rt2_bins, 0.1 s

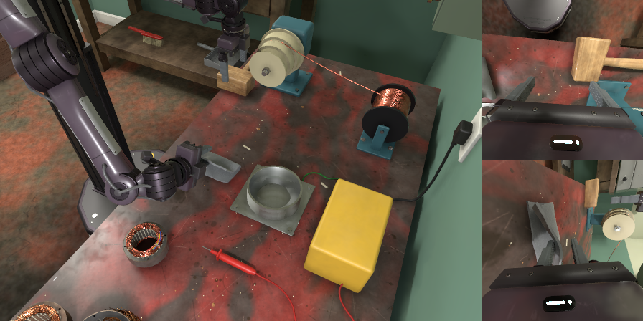R 457 -86 60, -1 87 -49, -1 49 87, 34. L 388 215 135, 0 0 -100, 0 100 0, 110. Camera 830 -595 762, -30 58 -76, 89 46 -1

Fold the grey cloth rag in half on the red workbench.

0 128 124 130 128 128 128 177 128 128 128 128 128 128 0
